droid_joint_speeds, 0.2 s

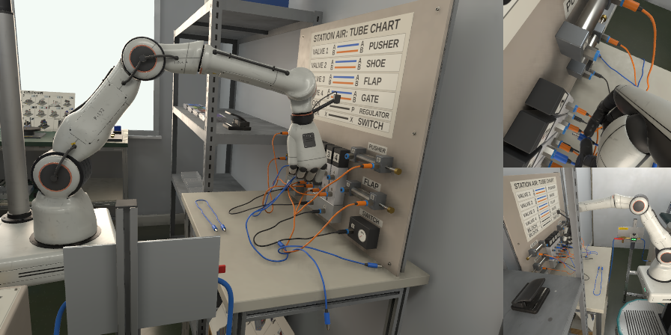R joints 17 28 72 -19 80 68, 744 -136 1035, 35 57 -74, -12 -76 -64, 0, tips 25 53 154, 26 78 157, 9 64 89, -14 61 79, -31 60 72. Torso joints 463. Base. Camera 74 -988 1311, 46 85 -24, 88 -46 8

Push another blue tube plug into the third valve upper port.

[0.00, 0.17, -0.27, -0.07, 0.23, -0.11, 1.00, 0.004, 0.019, -0.009, 0.004, -0.010, -0.005, 0.000, 0.000, 0.000, 0.000, 0.000, 0.000, 0.000, 0.000, 0.000, 0.000, 0.000, 0.000, 0.00]
